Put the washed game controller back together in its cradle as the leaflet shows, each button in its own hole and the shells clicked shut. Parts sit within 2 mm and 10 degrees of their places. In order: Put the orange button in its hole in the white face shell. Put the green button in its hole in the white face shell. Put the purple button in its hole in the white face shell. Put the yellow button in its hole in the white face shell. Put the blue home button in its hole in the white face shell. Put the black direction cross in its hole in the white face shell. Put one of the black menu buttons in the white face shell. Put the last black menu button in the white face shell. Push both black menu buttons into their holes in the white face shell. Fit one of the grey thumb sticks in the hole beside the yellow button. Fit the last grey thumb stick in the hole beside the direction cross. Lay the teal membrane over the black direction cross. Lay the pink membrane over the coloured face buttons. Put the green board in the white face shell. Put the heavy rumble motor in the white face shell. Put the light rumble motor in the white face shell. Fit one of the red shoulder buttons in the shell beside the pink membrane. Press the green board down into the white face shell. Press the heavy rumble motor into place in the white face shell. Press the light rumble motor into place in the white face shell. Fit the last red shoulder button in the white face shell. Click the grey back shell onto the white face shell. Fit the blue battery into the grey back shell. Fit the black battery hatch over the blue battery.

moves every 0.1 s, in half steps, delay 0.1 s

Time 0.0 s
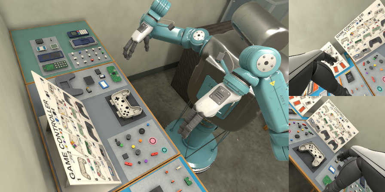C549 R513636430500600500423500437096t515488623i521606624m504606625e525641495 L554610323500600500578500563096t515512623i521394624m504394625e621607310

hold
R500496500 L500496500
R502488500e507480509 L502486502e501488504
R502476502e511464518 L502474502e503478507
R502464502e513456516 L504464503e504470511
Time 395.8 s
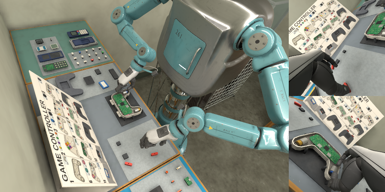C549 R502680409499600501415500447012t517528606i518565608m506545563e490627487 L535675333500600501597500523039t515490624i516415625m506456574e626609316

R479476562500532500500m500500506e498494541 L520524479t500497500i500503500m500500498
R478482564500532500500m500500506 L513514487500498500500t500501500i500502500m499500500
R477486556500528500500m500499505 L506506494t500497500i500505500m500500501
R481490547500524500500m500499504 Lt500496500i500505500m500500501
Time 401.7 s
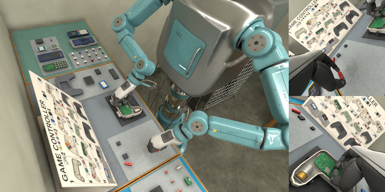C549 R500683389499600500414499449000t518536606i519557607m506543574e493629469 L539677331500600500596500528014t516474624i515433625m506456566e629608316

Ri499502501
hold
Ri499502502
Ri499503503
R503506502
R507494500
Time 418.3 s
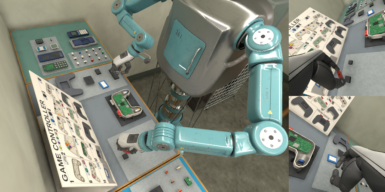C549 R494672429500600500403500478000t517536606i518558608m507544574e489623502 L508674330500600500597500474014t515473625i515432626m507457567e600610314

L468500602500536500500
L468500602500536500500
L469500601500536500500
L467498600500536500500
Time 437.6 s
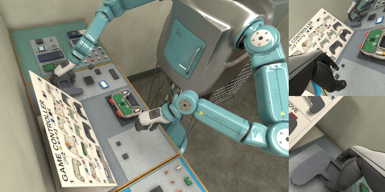C549 R428682412492600495414490449057t516510624i521582625m504582625e479612491 L525662345500600500599500511021t515478624i515428625m507457574e614609314

R501474498
R500486500
R500494500
hold
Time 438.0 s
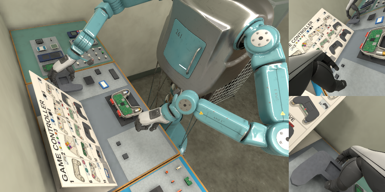C549 R428676412492600495414490449057t515509625i521581625m504582625e478610493 L525662345500600500599500511021t515478624i515428625m507457574e614609314

hold
R518498502
R539496505
R564494506501500498500 L500500500
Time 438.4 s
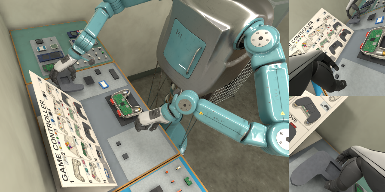C549 R430676412492600495414490449057t515509625i521581625m504582625e479610493 L525662345500600500599500511021t515478624i515428625m507457574e614609314

R585492503502500497500
R597490491501500494500e504506512
R601492480501498494500e502508497
R599494469501498494500
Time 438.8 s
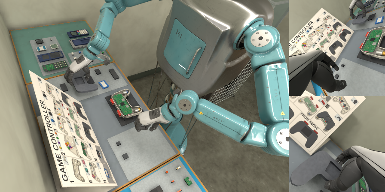C549 R449674412494600496414493449057t515509625i521581625m504582625e480611498 L525662345500600500599500511021t515478624i515428625m507457574e614609314

R597498463504498493500
R595502460504498493500
R594502457501498494500
R594502454501500494500e514524443
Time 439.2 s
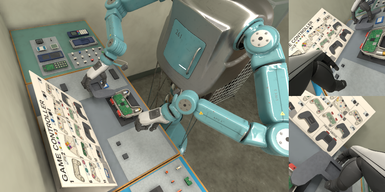C549 R470674404499600498415498448057t515509625i521581625m504582625e482616492 L525662345500600500599500511021t515478624i515428625m507457574e614609313

R595502452504500493500e515524437
R589502454503498495500e520526437
R584504462500498496500e523526446
R568504469e524520454
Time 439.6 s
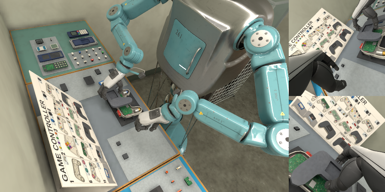C549 R490674394503600499415502447057t515509625i521581625m504582625e486622479 L525662345500600500599500511021t515478624i515428625m507457574e614609314

R553508474501500498500
R535512481
R518512490
R507506497
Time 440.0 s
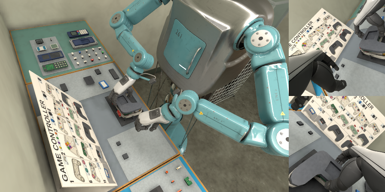C549 R500676389504600499415503447057t515509625i521581625m504582625e490626471 L525662345500600500599500511021t515478624i515428625m507457574e614609314

hold
hold
R500502500501500503500
R499504497502500508500
R499504497502500508500
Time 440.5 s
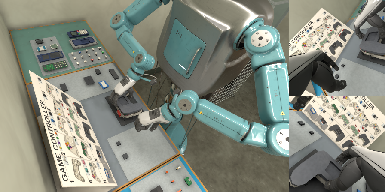C549 R500677389503600500415502447057t515509625i521581625m504582625e491627470 L525662345500600500599500511021t515478624i515428625m507457574e614609313

R501504498501500505500
R500506500
R500506500
hold
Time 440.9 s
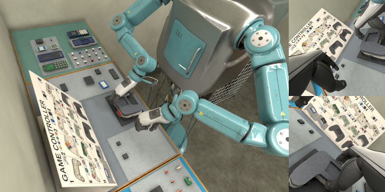C549 R500678389498600501415499448057t515509625i521581625m504582625e492627469 L525662345500600500599500511021t515478624i515428625m507457574e614609313

hold
hold
R500502500
R500504500502502501500
R502504501
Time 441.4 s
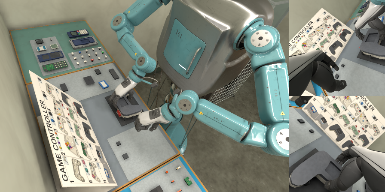C549 R500678389498600501415499448057t515509625i521581625m504581625e492627469 L525662345500600500599500511021t515478624i515428625m507457574e614609313

R502504501
R500506500
R499508502
R499508502
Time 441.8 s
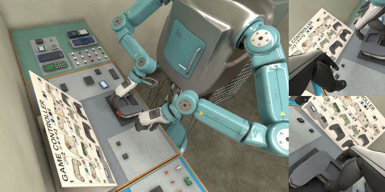C549 R500679389498600501414499448057t515509624i521581625m504581625e492627468 L525662345500600500599500511021t515478624i515428625m507457574e614609313

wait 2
R499508502t501522498i500487499m501491499
Rt502527496i500483498m501489498
R499510502t502528496
Rt502529495i499483497
R499512502
R499514502
hold
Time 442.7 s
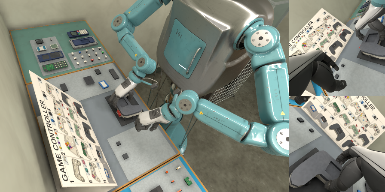C549 R500679389498600501414499448056t515509624i520580625m505580625e493628469 L525662345499600500599500511021t515478624i515428625m507457574e614609314

hold
R501508503t502524497i500487498m500491498
R501504503t502520498i500489499m500492499
R501502503t501517499i500490500m500493499
R501500503t501516499i500491500m500494499
R499498502t501514499i500492499
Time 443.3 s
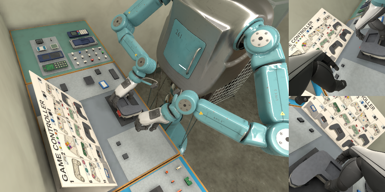C549 R500679389498600501415499448057t516509624i521581625m504581625e492628469 L525662345500600500599500511021t515478624i515428625m507457574e614609313

R499496502t500513499i500492499m500494499
Rt500512499
hold
Rt500512499i500492499
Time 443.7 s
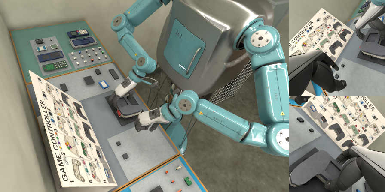C549 R500679389498600501414499448056t516510624i521581625m504581625e492628469 L525662345500600500599500511021t515478624i515428625m507457574e614609313

Rm500494499
hold
R501500498
R501502498
R501502498
R501502498
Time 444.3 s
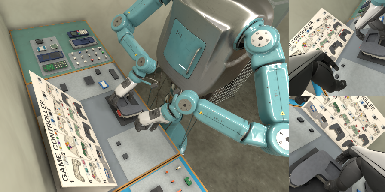C549 R500679389498600501414499448057t516509624i521581625m504581625e493628469 L525662345500600500599500511021t515478624i515428625m507457574e614609313

hold
R500502500
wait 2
Rt500506500i500496500m500497500
Rt500500501i500500501m500500501
Rt500499500i500501500m500501500
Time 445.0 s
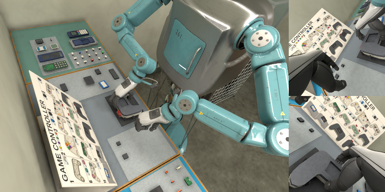C549 R500679389498600501414499448058t515508624i521581625m504581626e493628469 L525662345500600500599500511021t515478624i515428625m507457574e614609313

Rt500499500i500502500m500502500
Rt500498499i500502499m500502499
Rt500498500i500503500m500503500
Rt500497500i500506500m500506500
Rt500499500i500505500m500505500
